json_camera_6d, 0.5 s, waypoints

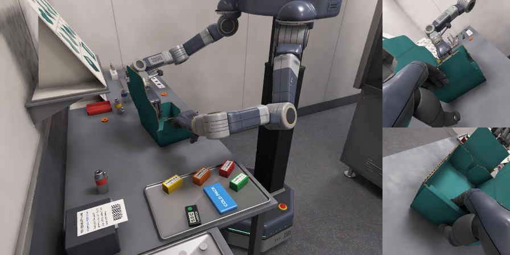R -165 -56 1210, 6 88 47, 54 37 -75, 3, tips 16 40 123, 24 59 126, 5 58 127, -11 57 121, -26 58 109. L -12 18 921, -20 56 80, 45 78 -44, 54, tips 15 -12 125, 21 -81 126, 4 -82 126, -13 -82 122, -28 -84 110. Base. Camera 570, -4 -87 -50
{"right": {"position": [-0.165, -0.056, 1.210], "rotation": [0.837, -0.299, 0.458, 0.544, 0.368, -0.754], "gripper": 0.003, "thumb": [0.016, 0.040, 0.123], "index": [0.024, 0.059, 0.126], "middle": [0.005, 0.058, 0.127], "ring": [-0.011, 0.057, 0.121], "little": [-0.026, 0.058, 0.109]}, "left": {"position": [-0.012, 0.018, 0.921], "rotation": [0.871, -0.271, 0.409, 0.447, 0.781, -0.436], "gripper": 0.054, "thumb": [0.015, -0.012, 0.125], "index": [0.021, -0.081, 0.126], "middle": [0.004, -0.082, 0.126], "ring": [-0.013, -0.082, 0.122], "little": [-0.028, -0.084, 0.110]}, "base": [0.000, 0.000, 0.000]}

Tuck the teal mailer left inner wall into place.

{"right": {"position": [-0.165, -0.056, 1.211], "rotation": [0.836, -0.299, 0.459, 0.545, 0.369, -0.753], "gripper": 0.000, "thumb": [0.016, 0.070, 0.107], "index": [0.019, 0.036, 0.115], "middle": [0.005, 0.054, 0.125], "ring": [-0.011, 0.053, 0.119], "little": [-0.027, 0.057, 0.109]}, "left": {"position": [-0.034, -0.009, 0.954], "rotation": [0.871, -0.272, 0.409, 0.451, 0.774, -0.444], "gripper": 0.058, "thumb": [0.015, -0.011, 0.125], "index": [0.021, -0.083, 0.126], "middle": [0.004, -0.084, 0.125], "ring": [-0.013, -0.083, 0.122], "little": [-0.028, -0.085, 0.110]}, "base": [0.000, 0.000, 0.000]}
